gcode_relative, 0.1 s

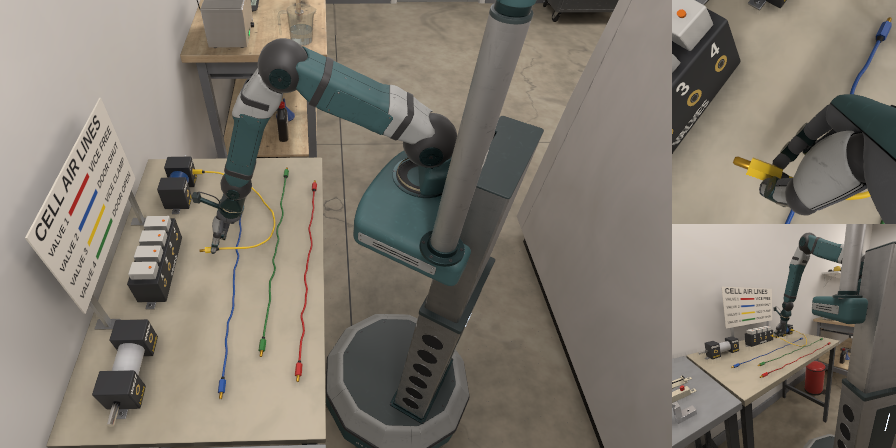R 520 267 87, -3 66 -75, 49 -65 -58, 3, tips 16 35 124, 16 62 125, 7 45 63. Base. Camera -170 784 1107, 33 -57 -75, -86 -52 1

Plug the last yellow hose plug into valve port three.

G91 G1 X12.0 Y0.4 Z-7.1 A0.1 B1.1 C-2.7 S0.0
M100 (thumb) 0.5 1.5 -0.5
M100 (index) 0.5 -2.3 -0.7
